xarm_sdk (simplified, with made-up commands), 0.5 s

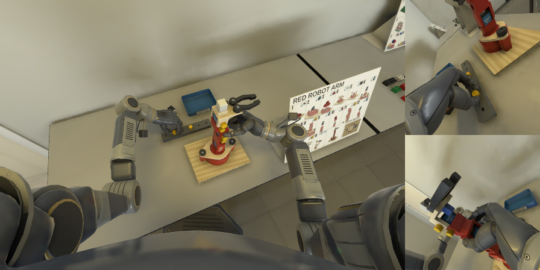R 400 -53 960, -40 91 1, 91 40 4, 42, tips 16 14 125, 24 72 125, 6 71 125, -10 43 56, -22 42 51. L 487 147 764, 0 -9 -100, -32 94 -8, 12, tips 15 -33 125, 24 -60 126, 7 -61 126, -10 -40 66, -21 -39 59. Base. Head 2 61. Camera 97 2 1440, 48 2 -87, 3 -100 0
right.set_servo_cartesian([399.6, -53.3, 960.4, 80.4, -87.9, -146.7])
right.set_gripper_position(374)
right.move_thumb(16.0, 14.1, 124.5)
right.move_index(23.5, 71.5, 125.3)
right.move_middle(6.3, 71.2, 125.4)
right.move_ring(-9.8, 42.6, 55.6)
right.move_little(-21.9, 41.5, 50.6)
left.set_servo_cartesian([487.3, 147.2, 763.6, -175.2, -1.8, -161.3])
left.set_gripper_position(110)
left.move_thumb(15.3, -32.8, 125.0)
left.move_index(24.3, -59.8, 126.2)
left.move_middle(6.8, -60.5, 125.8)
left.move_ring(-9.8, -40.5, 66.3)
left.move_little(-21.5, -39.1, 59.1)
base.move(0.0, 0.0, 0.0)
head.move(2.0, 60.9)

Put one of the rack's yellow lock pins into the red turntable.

right.set_servo_cartesian([399.6, -53.5, 957.9, 82.6, -87.9, -148.7])
right.set_gripper_position(243)
right.move_thumb(14.0, 53.1, 113.5)
right.move_index(21.7, 52.1, 119.6)
right.move_middle(5.4, 53.3, 118.5)
right.move_ring(-9.9, 42.8, 55.3)
right.move_little(-21.6, 41.5, 50.6)
left.set_servo_cartesian([487.6, 146.9, 760.5, -175.2, -1.9, -161.4])
left.set_gripper_position(0)
left.move_thumb(16.5, -48.7, 118.2)
left.move_index(22.2, -49.4, 122.1)
left.move_middle(5.6, -51.8, 121.8)
left.move_ring(-9.7, -40.5, 61.0)
left.move_little(-20.4, -40.1, 54.8)
base.move(-0.1, -0.1, 0.0)
